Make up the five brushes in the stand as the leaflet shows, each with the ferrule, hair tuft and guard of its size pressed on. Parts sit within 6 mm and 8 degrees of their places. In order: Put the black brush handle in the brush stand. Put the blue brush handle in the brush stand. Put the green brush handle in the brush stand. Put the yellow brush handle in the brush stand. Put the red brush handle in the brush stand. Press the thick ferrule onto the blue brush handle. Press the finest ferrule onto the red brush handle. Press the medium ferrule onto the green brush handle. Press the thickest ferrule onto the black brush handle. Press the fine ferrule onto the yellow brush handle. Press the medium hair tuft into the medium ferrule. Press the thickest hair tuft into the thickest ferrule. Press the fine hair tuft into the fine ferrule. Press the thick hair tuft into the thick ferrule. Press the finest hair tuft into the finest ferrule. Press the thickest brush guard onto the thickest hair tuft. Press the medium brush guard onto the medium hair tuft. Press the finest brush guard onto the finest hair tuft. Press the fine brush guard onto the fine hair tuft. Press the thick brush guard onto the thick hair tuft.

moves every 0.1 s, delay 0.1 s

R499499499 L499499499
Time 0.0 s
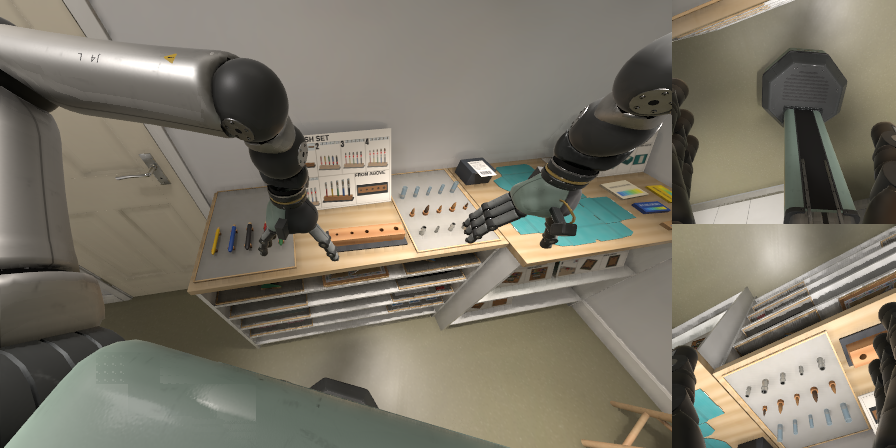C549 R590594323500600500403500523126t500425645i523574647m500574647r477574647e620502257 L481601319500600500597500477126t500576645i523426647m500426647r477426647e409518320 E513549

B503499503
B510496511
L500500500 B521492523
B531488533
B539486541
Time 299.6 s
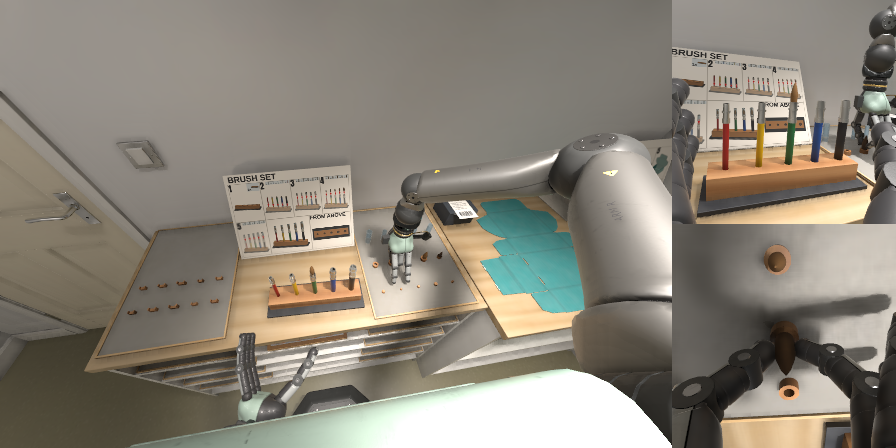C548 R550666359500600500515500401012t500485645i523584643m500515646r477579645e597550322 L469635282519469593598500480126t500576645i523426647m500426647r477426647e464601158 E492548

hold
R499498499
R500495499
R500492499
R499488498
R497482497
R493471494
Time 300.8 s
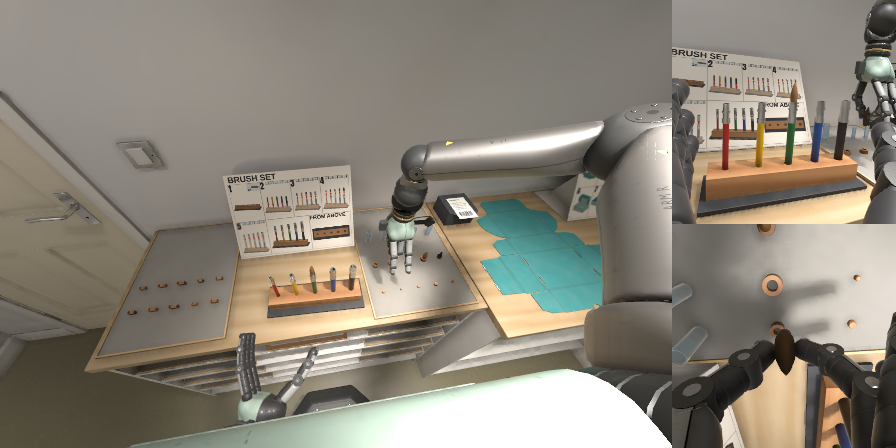C548 R543642354500600501515501401012t500485645i523584643m500515646r477578645e599538319 L469635282519469593598500480126t500576645i523426647m500426647r477426647e463601158 E492548

R474466481
R470468479499500500500
R468475477
R468481476e477481503
R470491477e474480503
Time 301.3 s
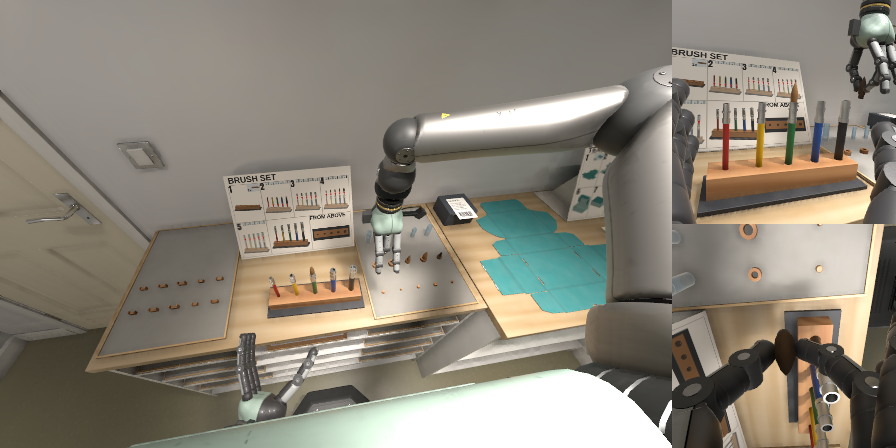C548 R528625344500600500515500401012t500485645i523584643m500515646r477578645e593528320 L469636282519469593598500480126t500576645i523426647m500426647r477426647e463602158 E492548

R472498478
R475502481
R479503485
R486503490
R492502493
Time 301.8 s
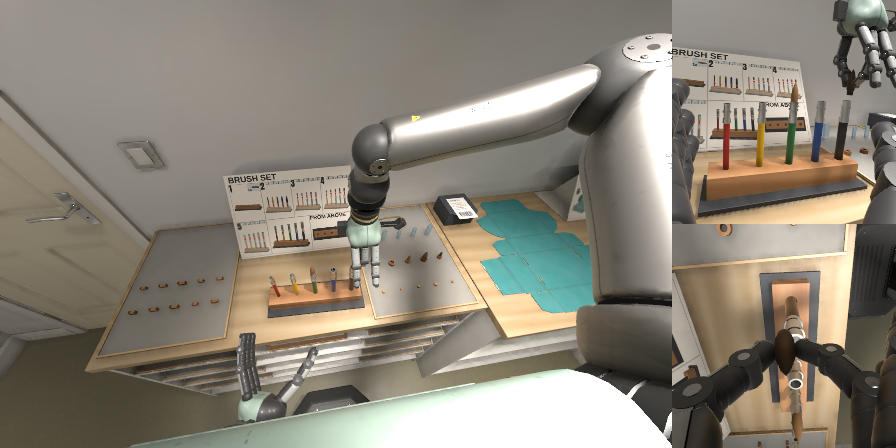C548 R514624333500600500515500401012t500485645i523584643m500515646r477578645e581524323 L469636282519469593598500480126t500576645i523426647m500426647r477426647e464601158 E492548

R496501496
hold
R500499499
hold
hold
hold
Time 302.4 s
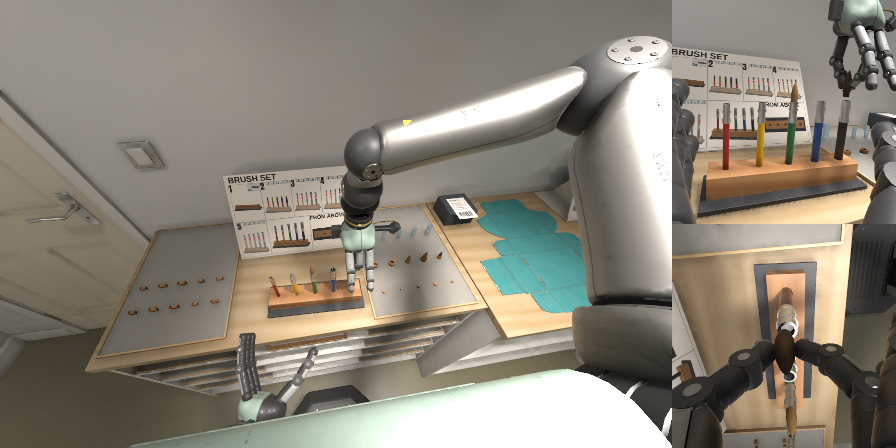C548 R512625332500600500515500401012t500485645i523584643m500515646r477578645e579524323 L469636282519469593598500480126t500576645i523426647m500426647r477426647e464601158 E492548

R500499498
R500500497499500500500
R500500497
R500501498499501499500
R500501498
R500501498499500500500
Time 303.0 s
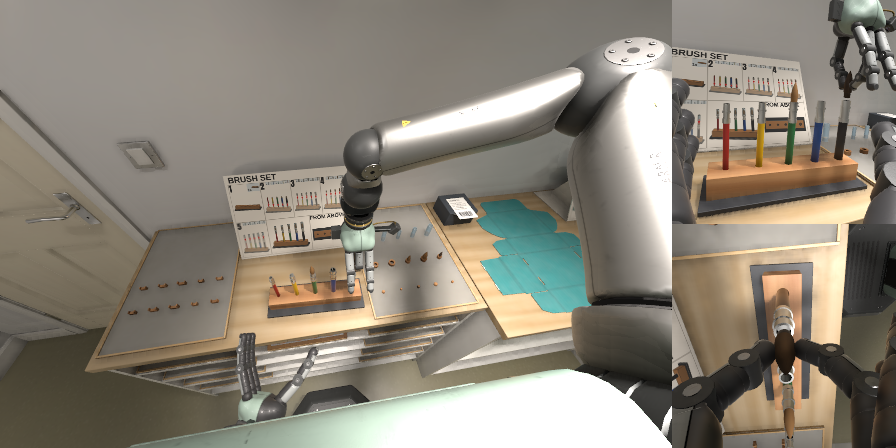C548 R512625331501600498514498401012t500485645i523584643m500515646r477578645e579524324 L469636282519469593598500480126t500576645i523426647m500426647r477426647e464601158 E492548

R500502498
R500502499
R500502499
R500502499
R500502499
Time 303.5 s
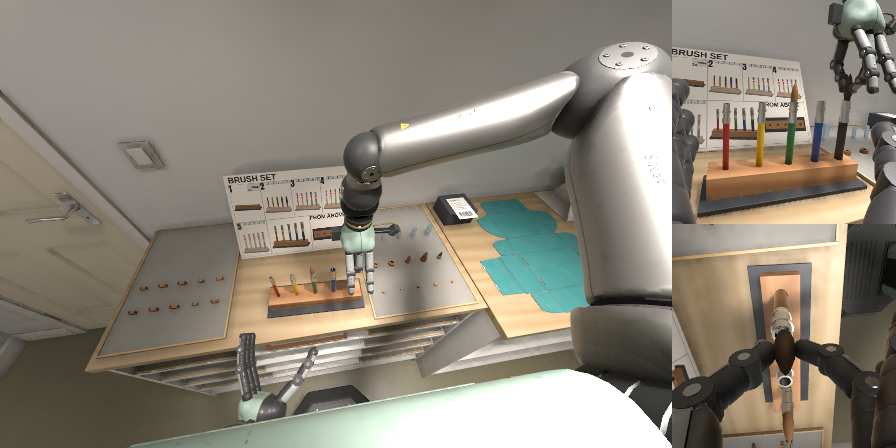C548 R512626331500600497514497401012t500485645i523584643m500515646r477578645e579525324 L469636282519469593598500480126t500576645i523426647m500426647r477426647e464601158 E492548

R500502499
R500502499
R500502499
R499502499
R499502499
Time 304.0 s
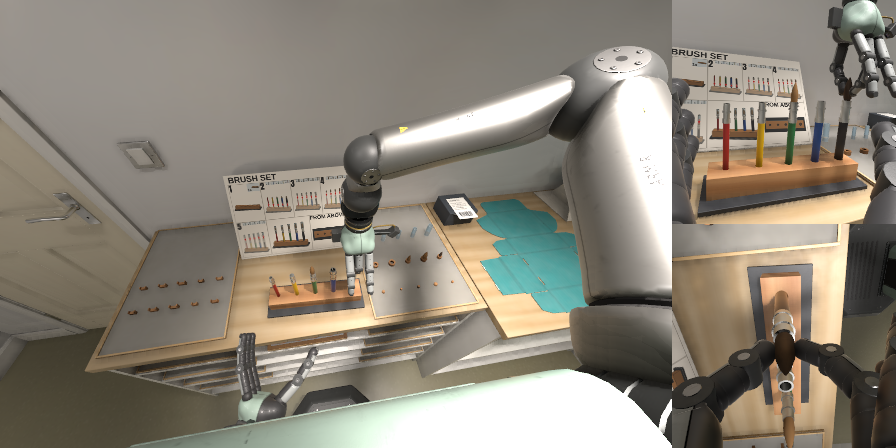C548 R512628331500600497514497401012t500485645i523584643m500515646r477578645e579526324 L469636282519469593598500480126t500576645i523426647m500426647r477426647e464601158 E492548

hold
R500501498
hold
R500502499
hold
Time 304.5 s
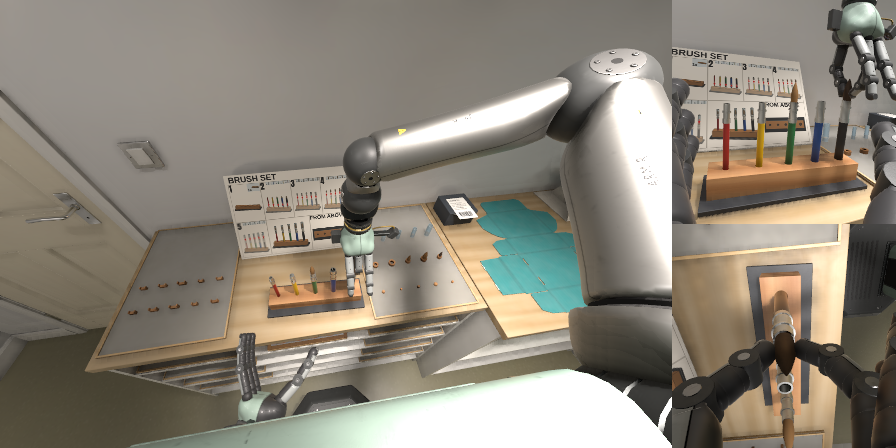C548 R512629331500600497514497401012t500485645i523584643m500514646r477578645e578527325 L469636282519469593598500480126t500576645i523426647m500426647r477426647e464601158 E492548

R501502499
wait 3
Rt500504499i500503498m500494498
R500501499t500499500i500501500m500499500
Rm500501500
Rt500499500
Rt500499500m500501500
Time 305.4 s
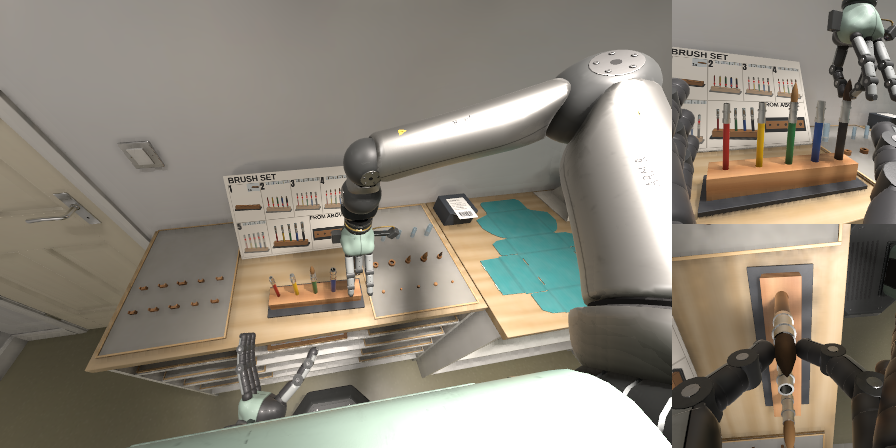C548 R512629331500600497514497401014t500484645i523584643m500516647r477578645e578527325 L469636282519469593598500480126t500576645i523426647m500426647r477426647e464602158 E492548

Rt500498500m500501500r500502499
Rt500493500i500504497m500505500r500506497
Rt500491500i500511493m500508500r500515492
Ri500511493m500506500r500517490
Ri500511492r500515490
R500498499t500501500i500507494m500498500r500510492
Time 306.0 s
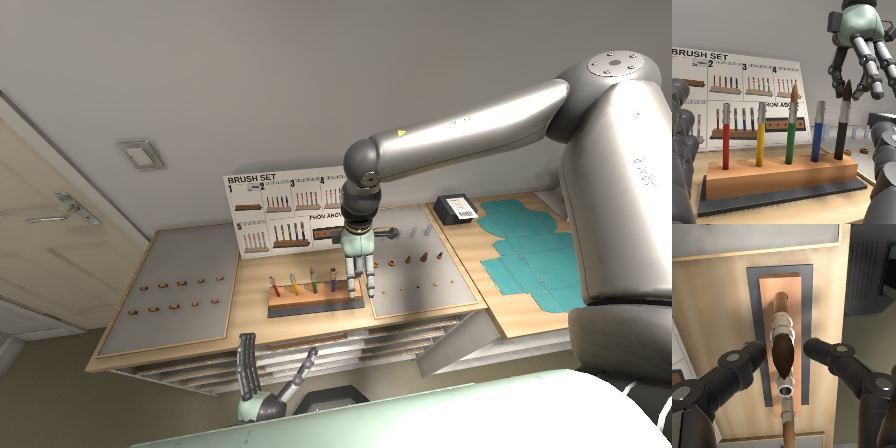C548 R512629331500600497514497401029t500477645i523593637m500523647r477591638e578527325 L469636282519469593598500480126t500576645i523426647m500426647r477426647e464601158 E492548

R500495499t500502500i500504497r500506495
R499490498i500504497r500504497
R499482498e501487495
R500477499i500504496r500501499
R502477500i500504496
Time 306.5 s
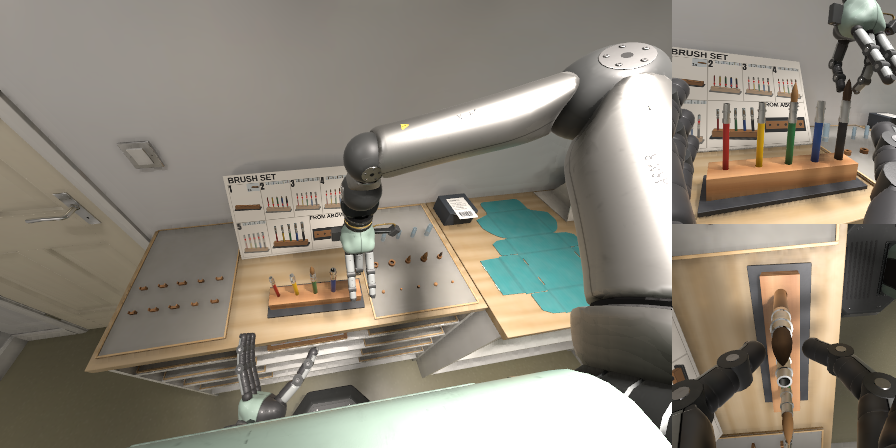C548 R512625330500600497515497401026t500477645i523599633m500521647r477602630e579524323 L469636282519469593598500480126t500576645i523426647m500426647r477426647e464601158 E492548

R506481503501500500500
R522486511502500500500
R537490520503499500500
R543497523
R541504524e527504489
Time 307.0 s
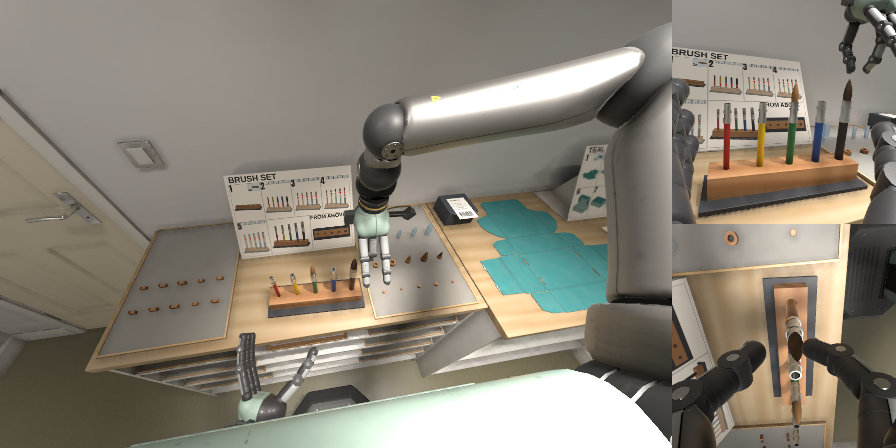C548 R521616336500600500515500401026t500477645i523602629m500521647r477602629e589520319 L470636282519469593598500480126t500576645i523426647m500426647r477426647e464601158 E492548

R538511523
R537517521
R537523520
R536527521
R533529519e512515498
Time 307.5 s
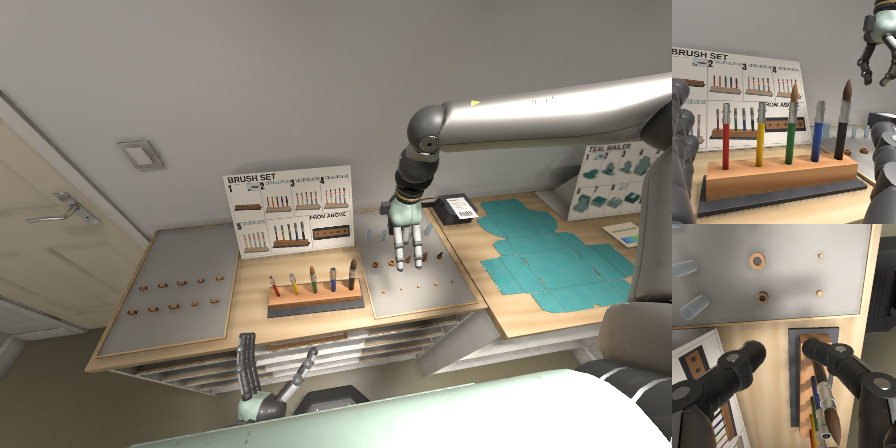C548 R543623349500600500515500401026t500477645i523603629m500521647r477602629e602526314 L469635282519469593598500480126t500576645i523426647m500426647r477426647e464601158 E492548

R530531517
R526532514
R523533512e508525501
R519538510
R517542509e503531504
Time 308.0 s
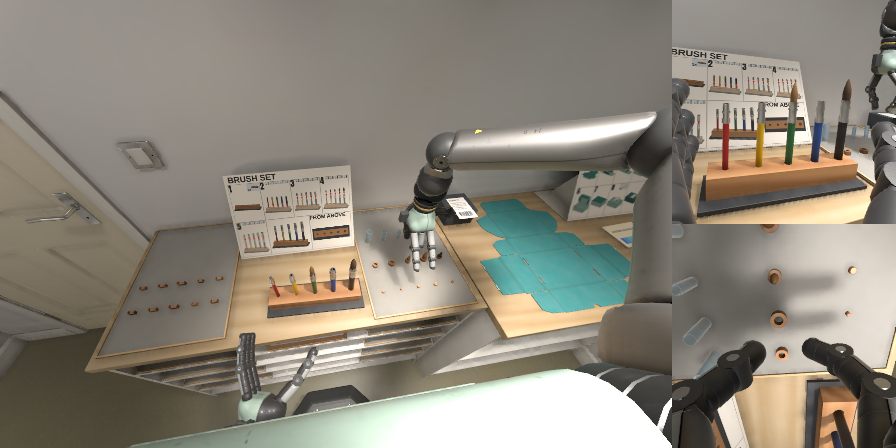C548 R559641358500600500515500401026t500477645i523603629m500521647r477602629e607536314 L469635282519469593598500480126t500576645i523426647m500426647r477426647e464601158 E492548

R511538506
R506532502
R501525500
R499520500
R499515499
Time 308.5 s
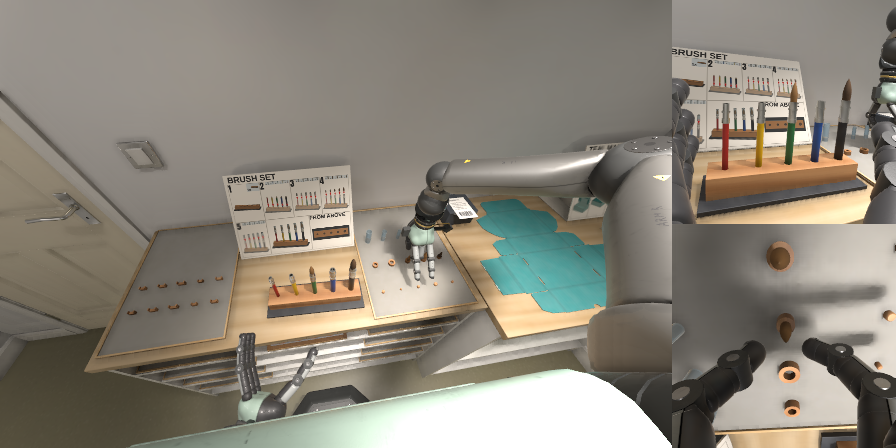C548 R564661361500600500515500401026t500477645i523603629m500521647r477602629e607548316 L469636282519469593598500480126t500576645i523426647m500426647r477426647e463601158 E492548

R500510499
R500505499
hold
R499500499
hold
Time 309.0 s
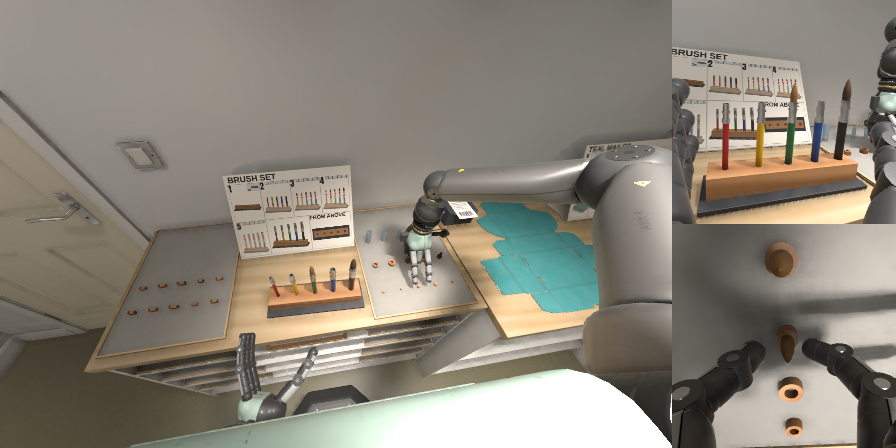C548 R565666362500600500515500401026t500477645i523603629m500521647r477602629e605551317 L469636282519469593598500480126t500576645i523426647m500426647r477426647e463601158 E492548

hold
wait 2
R500499499500501500500
R500499498
hold
hold
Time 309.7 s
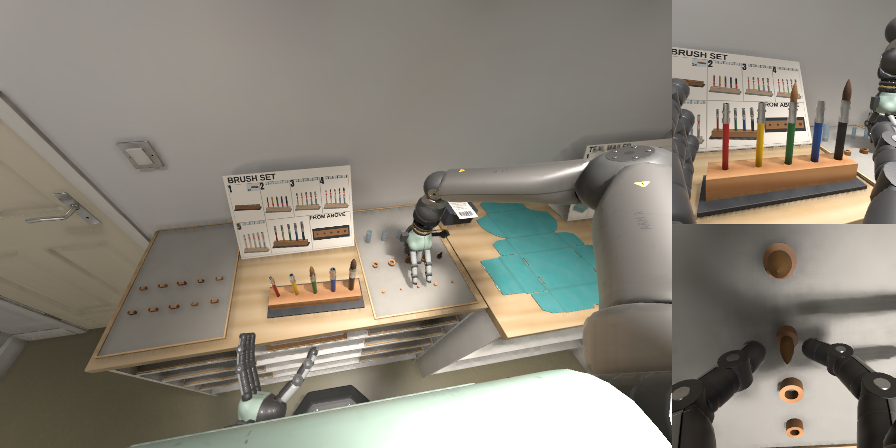C548 R565666361500600500514500401026t500477645i523603629m500521647r477602629e606552317 L469636282519469593598500480126t500576645i523426647m500426647r477426647e463601158 E492548

hold
Rt500504500m500497500
Rt500505500m500495500
Rt500505500m500495500
Rt500505500m500495500
Rt500505500m500495500
Rt500505500m500495500
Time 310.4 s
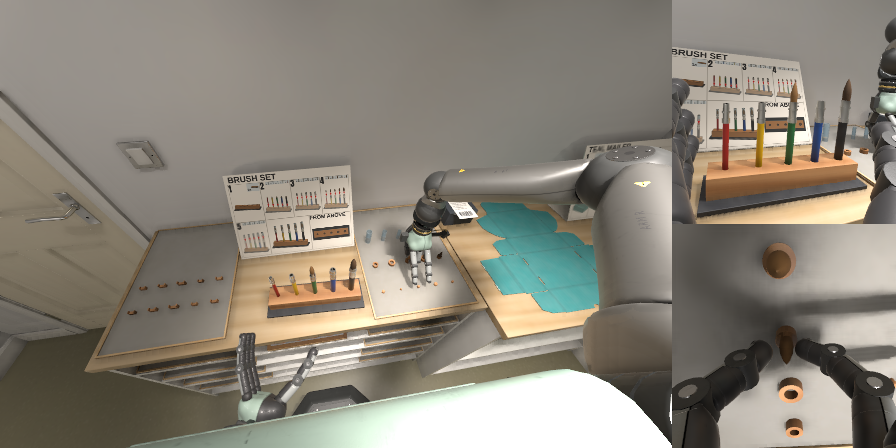C548 R565666361500600500514500401015t500483645i523603629m500515647r477602629e606552317 L469636282519469593598500480126t500576645i523426647m500426647r477426647e463601158 E492548

Rt500505500m500495500
Rt500505500m500495500
Rt500501499m500497499
Rt500504498i500498502m500492496r500498502
Rt500507497i500495505m500487494r500494505
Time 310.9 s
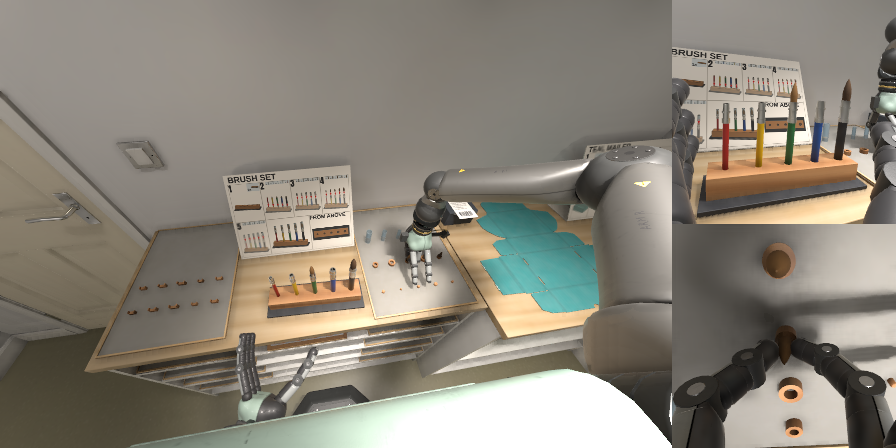C548 R565666361500600500514500401008t500487645i523603629m500512647r477602629e606552317 L469636282519469593598500480126t500576645i523426647m500426647r477426647e463601158 E492548

Rt500507497i500494505m500488495
Rt500508497i500494505r500494505
Ri500494505r500494505
Ri500493505r500493505
Rt500507497r500493505
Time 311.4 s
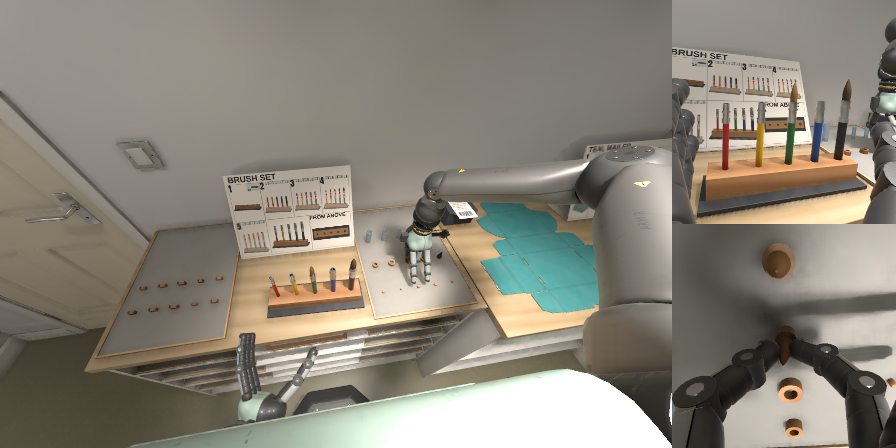C548 R565666361500600500514500401006t500488645i523595636m500511646r477594636e606552317 L469636282519469593598500480126t500576645i523426647m500426647r477426647e463601158 E492548

Ri500494504
Ri500494504r500495503
Ri500494504r500497502
hold
Ri500499501r500498501
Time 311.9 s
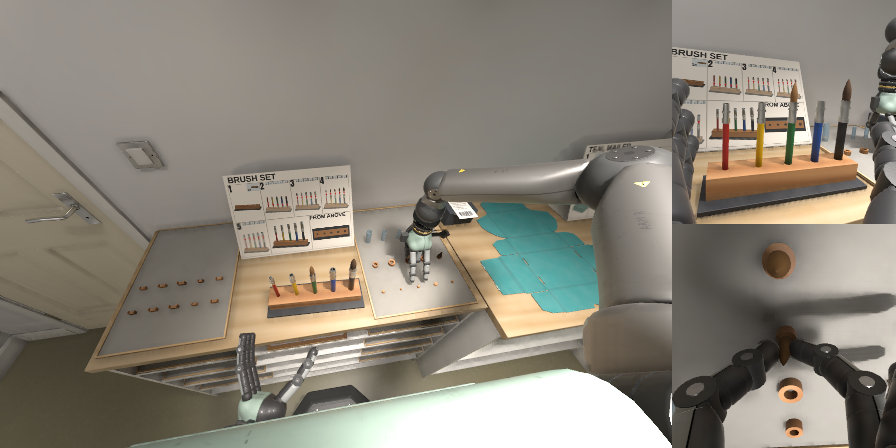C548 R565666361500600500514500401006t500488645i523585642m500511647r477587641e606552317 L469636282519469593598500480126t500576645i523426647m500426647r477426647e463601158 E492548

hold
Ri500502499r500499500
Ri500503498r500498501
hold
Rr500497502
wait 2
Rr500500499
R500497499
